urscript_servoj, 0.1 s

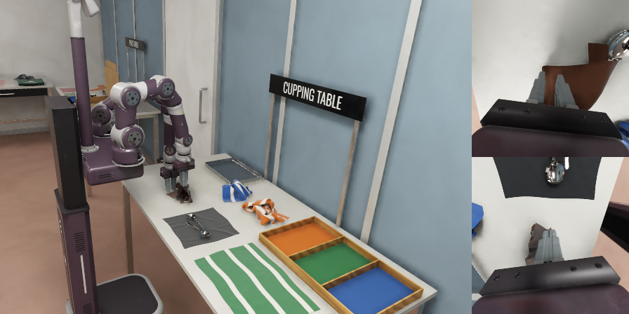R joints -12 1 70 92 -1 18 -86, 334 -131 135, 0 0 -100, -99 -16 0, 2. L joints -31 50 26 104 6 -1 -60, 332 27 37, 0 0 -100, 100 9 0, 23. Torso joints 804. Base. Camera -324 -1560 885, 52 78 -36, 84 -53 6
servoj([-0.2146, 0.0128, 1.2180, 1.6006, -0.0137, 0.3104, -1.5056]) # right
rq_move(250) # right
servoj([-0.5396, 0.8801, 0.4546, 1.8204, 0.1004, -0.0124, -1.0385]) # left
rq_move(193) # left
set_torso([0.804])
set_base([0.000, 0.000, 0.0000])

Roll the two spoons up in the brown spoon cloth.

rq_move(255) # right
servoj([-0.5388, 0.9310, 0.4216, 1.8196, 0.1319, -0.0299, -1.0701]) # left
